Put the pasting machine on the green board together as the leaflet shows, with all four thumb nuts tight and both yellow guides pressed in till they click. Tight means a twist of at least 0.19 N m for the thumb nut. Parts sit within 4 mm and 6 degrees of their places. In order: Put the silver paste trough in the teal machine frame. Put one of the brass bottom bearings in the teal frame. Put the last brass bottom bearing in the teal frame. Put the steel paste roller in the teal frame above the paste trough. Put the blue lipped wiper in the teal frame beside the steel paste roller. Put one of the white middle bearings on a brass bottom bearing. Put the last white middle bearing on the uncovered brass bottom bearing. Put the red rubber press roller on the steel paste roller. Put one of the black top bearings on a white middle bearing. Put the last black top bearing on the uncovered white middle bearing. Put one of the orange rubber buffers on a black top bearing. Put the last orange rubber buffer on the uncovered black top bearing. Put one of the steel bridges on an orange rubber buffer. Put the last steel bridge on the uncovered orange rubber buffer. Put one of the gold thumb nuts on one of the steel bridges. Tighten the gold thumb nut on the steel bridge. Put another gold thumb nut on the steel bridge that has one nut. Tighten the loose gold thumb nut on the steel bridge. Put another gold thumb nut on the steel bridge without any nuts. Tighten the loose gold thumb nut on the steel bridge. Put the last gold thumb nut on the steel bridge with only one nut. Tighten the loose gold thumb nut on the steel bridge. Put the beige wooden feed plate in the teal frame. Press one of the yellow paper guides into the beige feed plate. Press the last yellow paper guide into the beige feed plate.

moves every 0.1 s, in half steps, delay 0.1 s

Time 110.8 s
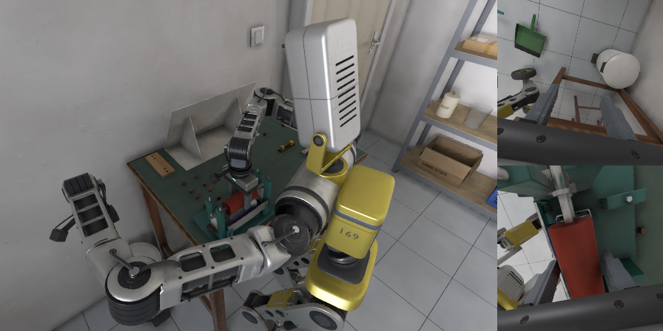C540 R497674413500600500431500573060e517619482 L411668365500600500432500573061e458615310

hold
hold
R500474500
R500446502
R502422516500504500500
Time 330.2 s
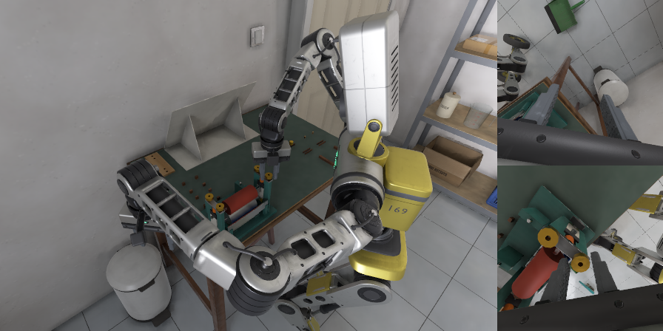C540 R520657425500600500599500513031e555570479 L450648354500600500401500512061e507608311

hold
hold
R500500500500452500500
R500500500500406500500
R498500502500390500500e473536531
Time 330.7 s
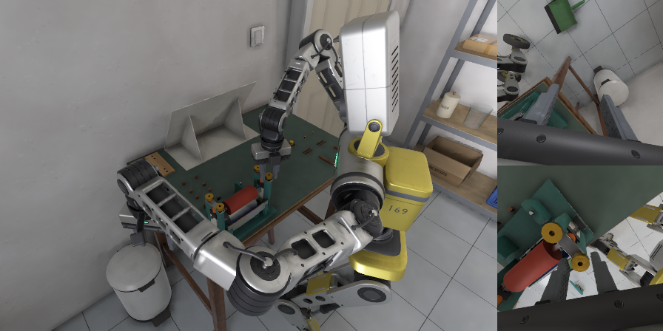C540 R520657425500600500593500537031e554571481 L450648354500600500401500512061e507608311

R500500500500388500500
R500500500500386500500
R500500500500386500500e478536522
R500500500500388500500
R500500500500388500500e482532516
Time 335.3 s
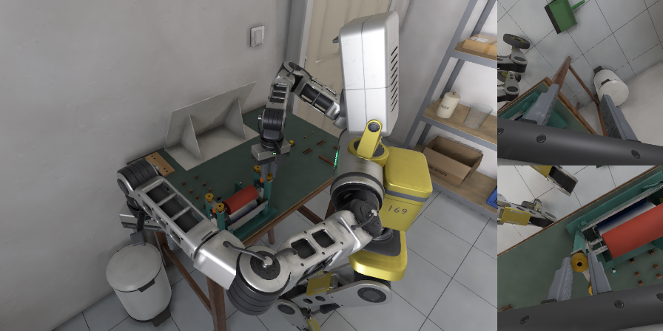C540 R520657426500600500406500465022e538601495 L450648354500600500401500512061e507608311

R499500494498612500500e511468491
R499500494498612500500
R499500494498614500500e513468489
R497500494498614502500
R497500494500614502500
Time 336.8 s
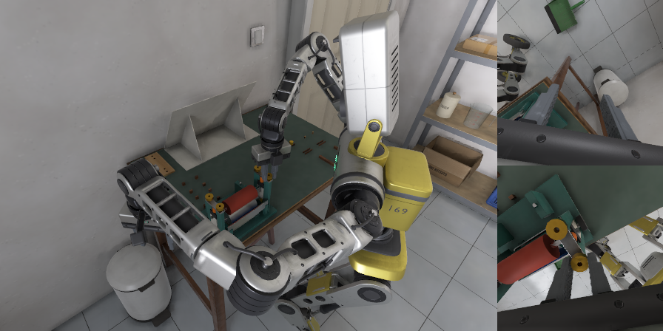C540 R520657425500600500594500533022e552574483 L450648354500600500401500512061e507608311

R498500500500524502515
R498500502500504502509
hold
R500500500
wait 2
R500500500502452500500e491512509
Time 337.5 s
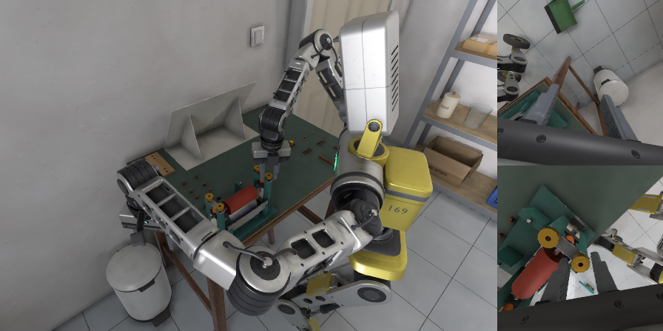C540 R520657425500600500599500514031e554571481 L450648354500600500401500512061e507608311

R500500500502406500500
R500500500500388498500e475536530
R500500500500388498500
R500500500500386500500
R500502500500386500500e477536524
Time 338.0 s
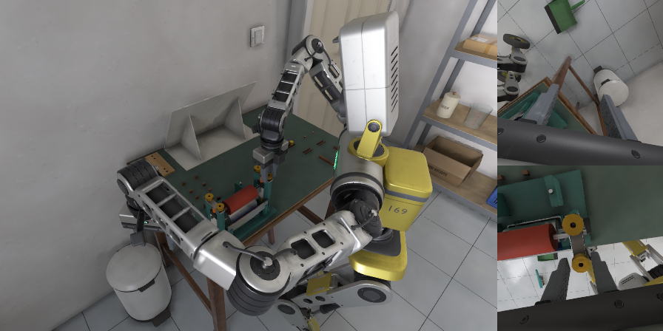C540 R520657425500600500562500579031e549578486 L450648354500600500401500512061e507608311

R500502500500388500500
R500500500500388500500e482532516
R500500500500388500500
R500500500500388500500e483532512
R500502500500386500500
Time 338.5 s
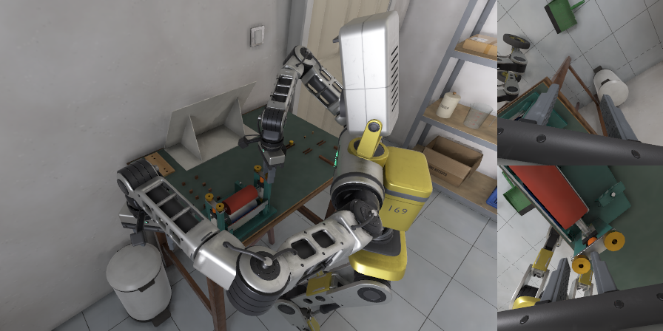C540 R520657425500600500462500592031e543588492 L450648354500600500401500512061e507608311

R500500500500386500500e485532508
R500500500500388500500
R498500500500388500500e487528505
R500500500500386500500
R500500500500386500500
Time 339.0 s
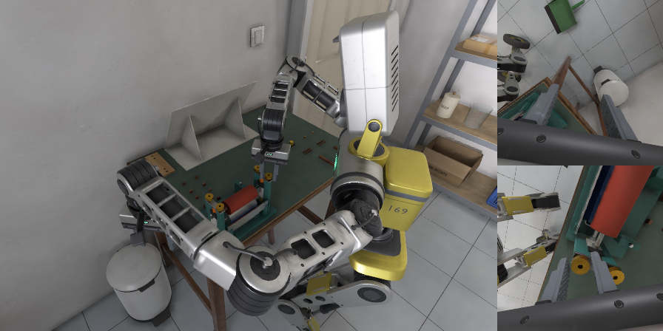C540 R520657425500600500401500512031e539597494 L450648354500600500401500512061e507608311

R500502500500388500500e490526503
R500502500500388500500
R500500500500386500500
R500500500500386500500e492524501
R500500500500388502500
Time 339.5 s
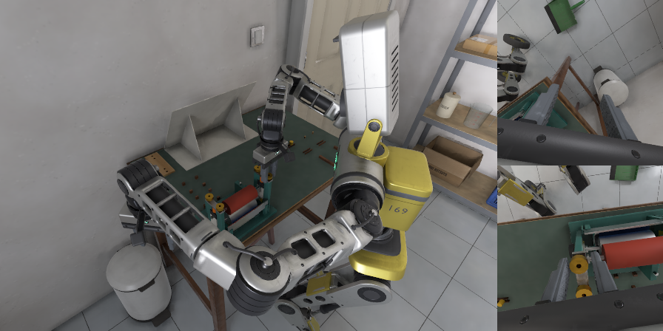C540 R520658425500600500441500419031e536605495 L450648354500600500401500512061e507608311

R500500500500388502500
R500500500500386500500e494520499
R500500500500386500500
R502500498500388500500
R500500500500396500500
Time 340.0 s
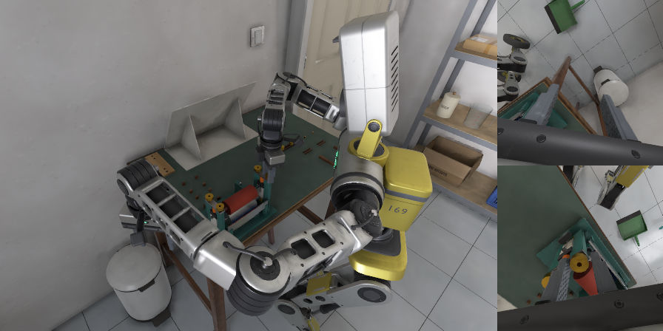C540 R520657425500600500541500409031e534611495 L450648354500600500401500512061e507608311

R500500500500434500500
R500500500500476500487
hold
hold
hold
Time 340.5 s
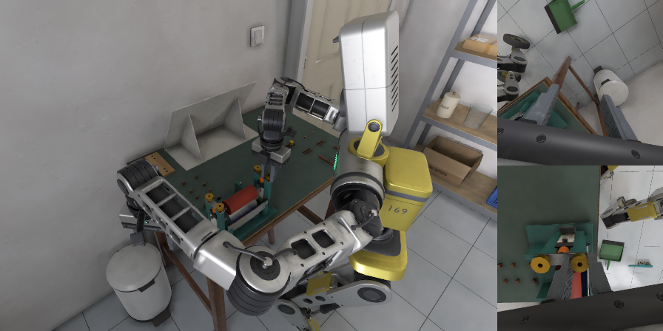C540 R520657425500600500580500440023e533614495 L450648354500600500401500512061e507608311

R500500500500500500493
R500500500500500500504
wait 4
R500500500500546500500e504484500
R500500500500594500500
R500500498500612500500
R502500498500612500500e506476499
R502500498500614500500
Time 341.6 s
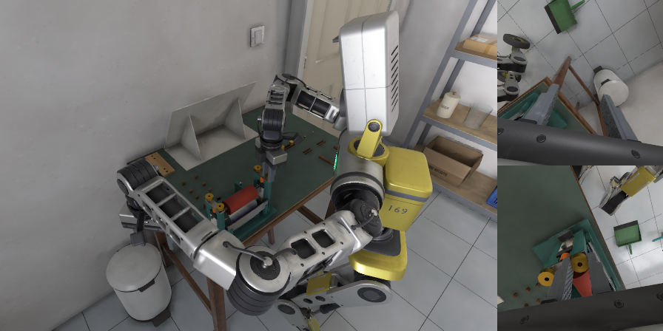C540 R520657425500600500537500407022e534611495 L450648354500600500401500512061e507608311

R502500498500614500500
R502500496500612500500e506476497
R502500496500612500500
R500500496500614500500e509470495
R501500494500614500500
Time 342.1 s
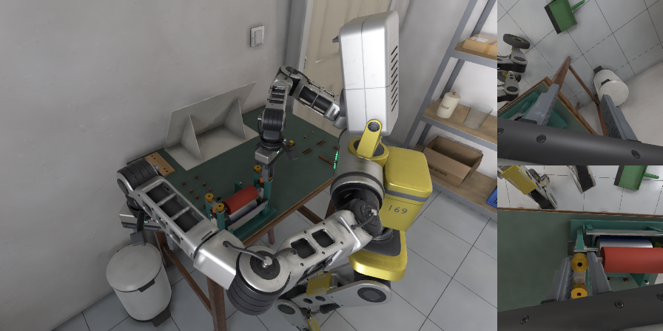C540 R520657425500600500437500422022e536605495 L450648354500600500401500512061e507608311

R501502494500612500500e511468495
R501502494498612500500
R499502494498614500500
R499502494498614500500e511470491
R499502494500612500500
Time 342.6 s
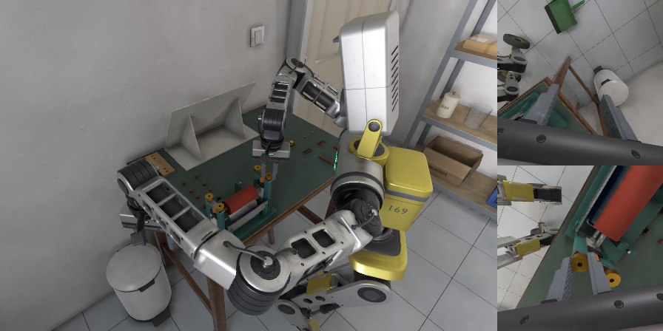C540 R520658425500600501401500517022e539597494 L450648354500600500401500512061e507608311

R497502494500612500500
R497502494498614502500e515466488
R496502496498614502500
R496502496500612502500
R494502495500612502500e518464480
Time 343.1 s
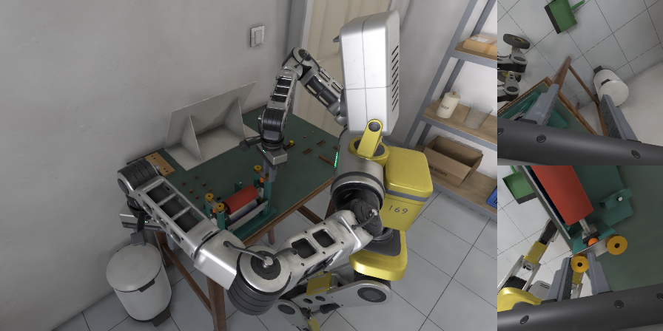C540 R521658425501600500466500594022e543588492 L450648354500600500401500512061e507608311

R494502495500614502500
R494502497500614502500e523462476
R496502498500614502500
R496502498500614502500
R496502500500612500500e525460468
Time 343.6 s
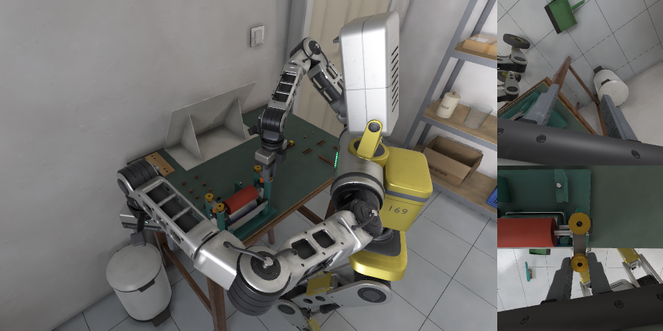C540 R521658425501600500565500576022e549578487 L450648354500600500401500512061e507608311

R496502500502604500500
R496502500502566500500
R498502500500524500515
R498500500500504502509
hold
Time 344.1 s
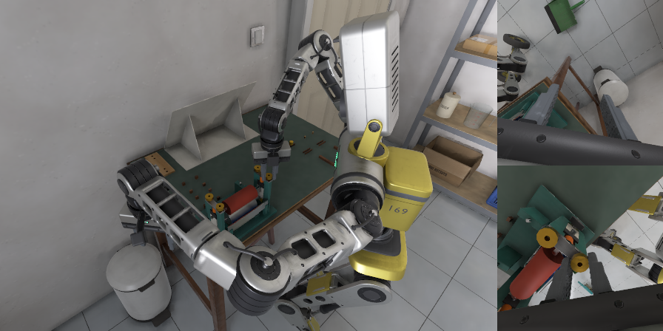C540 R520658425500600500599500514036e553572481 L450648354500600500401500512061e507608311

R500500500
hold
hold
R500500500500452498500
R500500500500404500500e477532528
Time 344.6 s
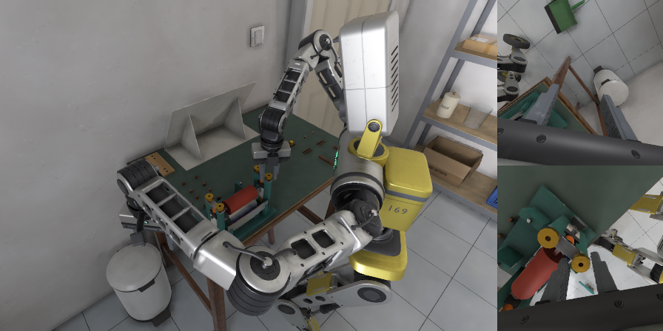C540 R520658425500600500598500518031e553571481 L450648354500600500401500512061e507608311

R500500502500386500500
R502500500500386500500
R500500500500386500500e478536522
R500502500500386500500
R500500500500386500500
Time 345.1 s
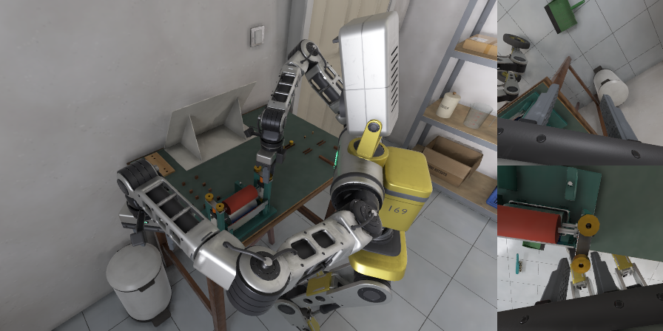C540 R520658425500600500533500595031e547581488 L450648354500600500401500512061e507608311

R500500500500386500500e480534516
R500500500500386500500
R500500500500386500500e485530510
R500502500500386500500
R500500500500386500500
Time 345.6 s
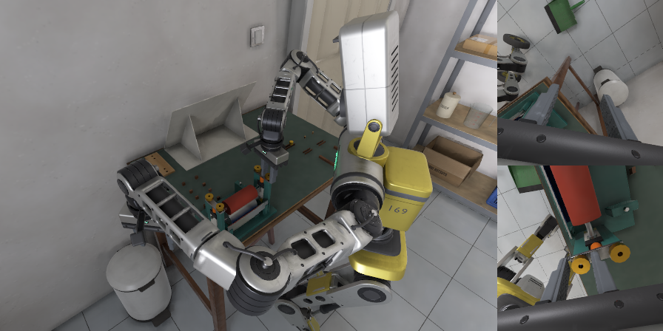C540 R520658425500600500433500574031e542591493 L450648354500600500401500512061e507608311

R500500500500386500500e487530507
R500500500500386500500
R500500500500384500500
R500500500500384500500e490526503
R500502500500386502500
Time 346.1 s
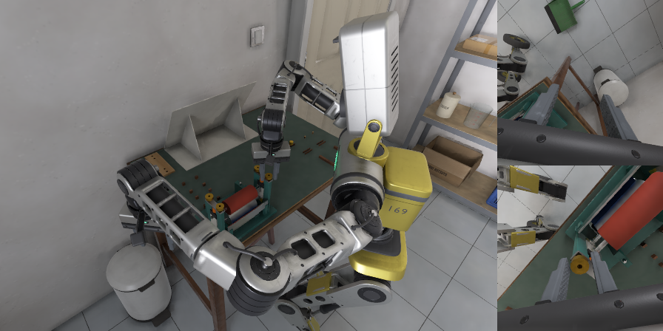C540 R520658425500600500401500487031e538600495 L450648354500600500401500512061e507608311

R500502498500386500500
R500500500500386500500e490524499
R500500500500386500500
R500500500500386500500
R500500500500392500500e494520499
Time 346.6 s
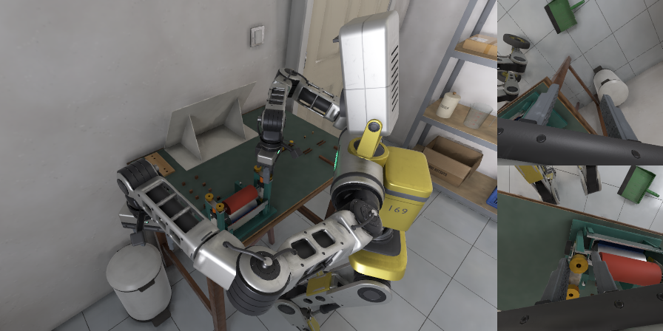C540 R520658425500600500474500403031e535607495 L450648354500600500401500512061e507608311

R500500500500432500500
R500500500500476500469
R500500500
hold
hold
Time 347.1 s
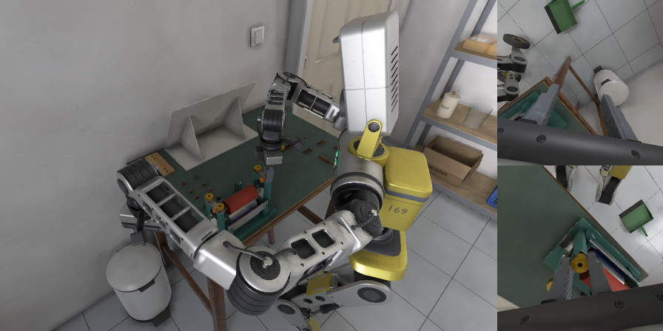C540 R520658425500600500515500401022e535610495 L450648354500600500401500512061e507608311

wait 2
R500500498500546500500
R500500498500592500500
R500500496500610502500e508474501
R500500496500612502500
R500500496500612500500e508472499
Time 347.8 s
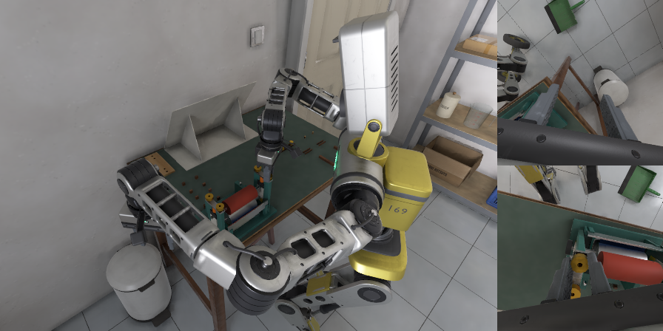C540 R520658425500600500463500407022e536607495 L450648354500600500401500512061e507608311

R500500496500612500500
R500500496500612500500
R500500496500612500500e511470495
R499500494500612500500
R499500494500612502500
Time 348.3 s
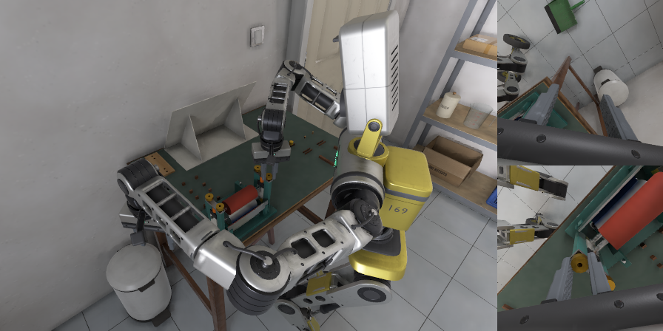C540 R520658425500600501400500494022e538600495 L450648354500600500401500512061e507608311

R499500494500612502500e513468491
R498500496498612502500
R496500496498612502500e515466490
R496500496500614502500
R496500496500614502500
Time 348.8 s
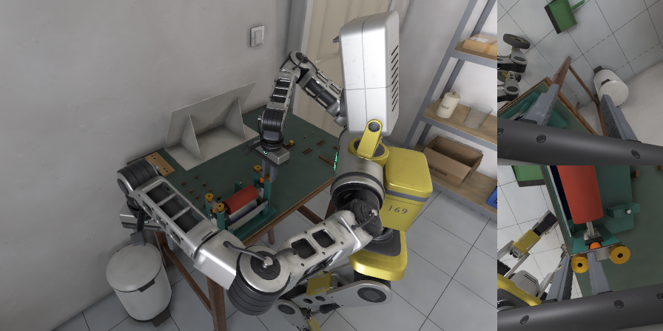C540 R521658425501600500443500582022e541592493 L450648354500600500401500512061e507608311

R496500496500608502500e518464484
R496500496500590502500
R496500498500566502500
R496500498500538502500
hold
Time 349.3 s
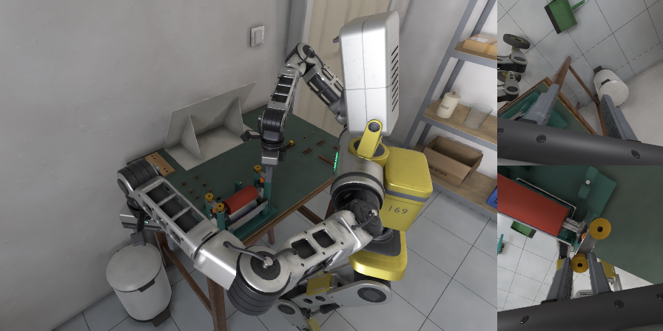C540 R521658425500600500517500598022e545584490 L450648354500600500401500512061e507608311

hold
R496500498500504500514
R496500498500504500510
hold
hold
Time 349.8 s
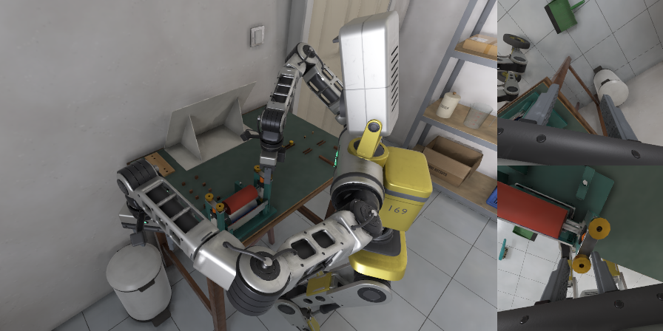C540 R520658425500600500521500598032e545584489 L450648354500600500401500512061e507608311

hold
hold
R500476500
R508454503
R535458516
R561476528e544478537
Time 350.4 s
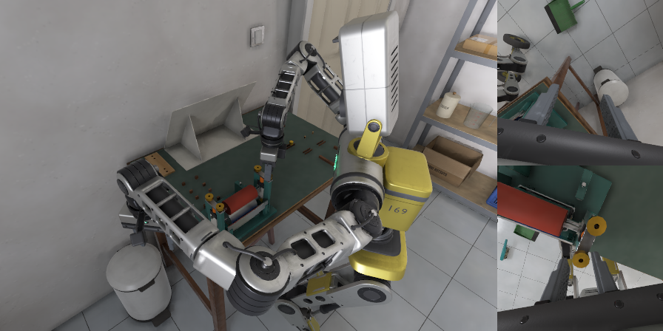C540 R521653425500600500521500598032e547582490 L450648354500600500401500512061e507608311

R563492529
R550500521
R527504513
hold
hold
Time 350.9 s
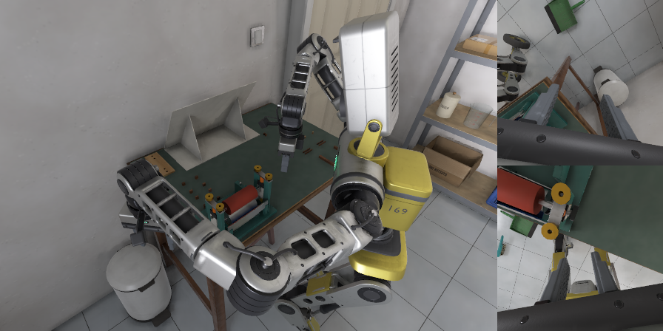C540 R533650431500600500521500598032e555579498 L450648354500600500401500512061e507608311

hold
hold
B499500499
B499500494
B500500485
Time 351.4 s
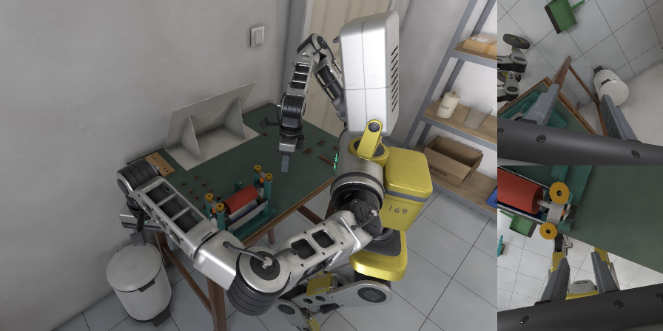C540 R534650431500600500522500598032e555579498 L450648354500600500401500512061e507608312

B501500475
B500500464
L500500502 B500500455
B500500446
L500500504 B500500439
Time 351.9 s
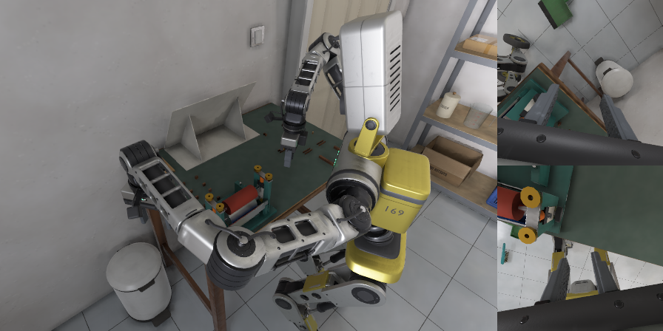C540 R538650438500600500534500594032e566579501 L445648372500600500403500524061e498608321

R502500502 B500500432
B500500427
B500500423
B500500421
B500500421
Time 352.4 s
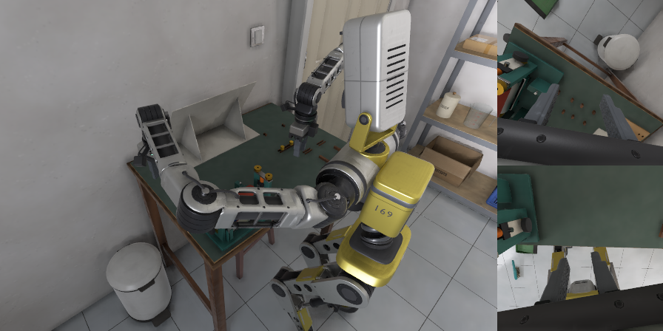C540 R549650452500600500558500582032e592579505 L442648414500600500413500549061e479608349

B500500421
L500500500 B500500423
B500500427
B500500433
B500500439
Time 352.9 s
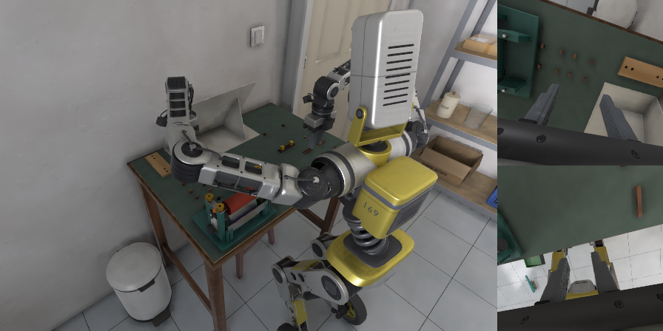C540 R564650463500600500579500562032e621579501 L451648457500600500431500572061e468608385

B500500446
R498500500 B500500454
B500500464
L498500498 B500500474
B500500485
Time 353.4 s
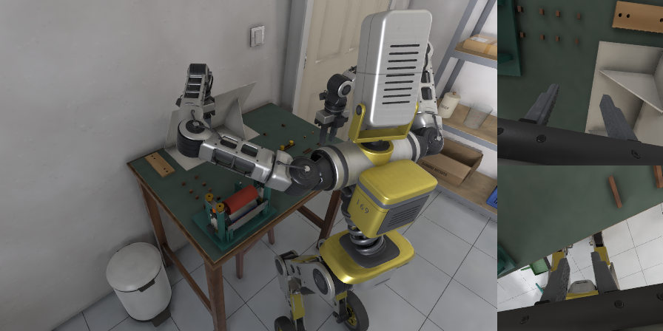C540 R575650467500600500588500547032e639579494 L462648481500600500444500583061e467608409

L498500498
L498500498
hold
hold
hold
L485514490507480491506
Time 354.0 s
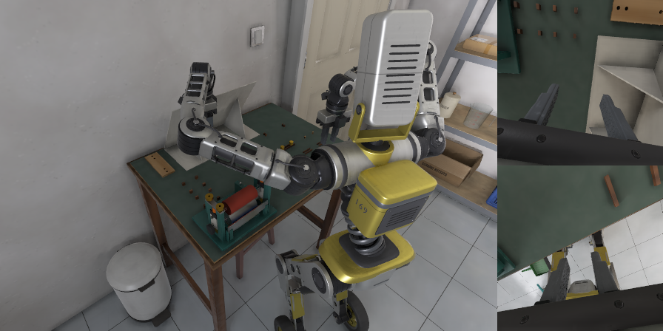C540 R576650467500600500589500546032e641579493 L463648482500600500446500584061e467608412

L466530478516456482500
L449544471525438474500
L439550468533428473500
L429556470537422478500
L422558476534418485500
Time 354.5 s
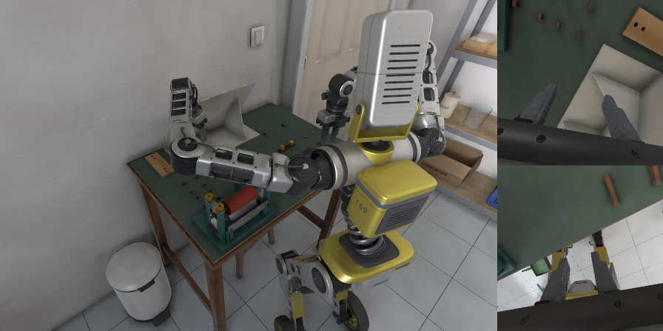C540 R576650467500600500589500546032e641579493 L453657477512597520416499554067e463617396

L413562487527416493500
L403566500518416498500
L400570516506418501500
L405570528492424499500e495490566
L420562536484438494500e496484600
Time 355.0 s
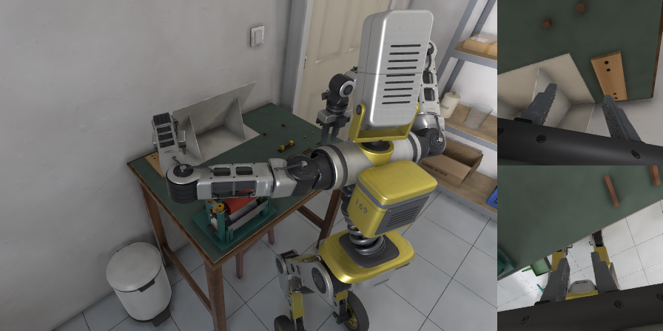C540 R576650467500600500589500546032e641579493 L429674475491590543402501479067e463625385

L432550539481450492500
L442546536481458492500
L455538531485466492500
L469526523488476495500
L486510515
